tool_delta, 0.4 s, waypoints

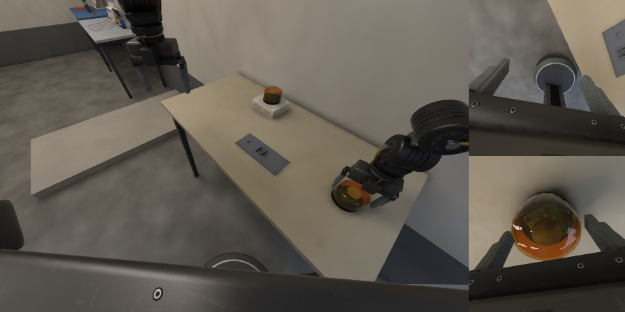R 399 483 233, 0 100 0, 78 0 -63, 110. L -202 238 461, 0 100 0, 100 0 -7, 110. Camera 535, 0 78 63, 100 0 0

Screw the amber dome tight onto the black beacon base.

R499500500500500487500 L500499500
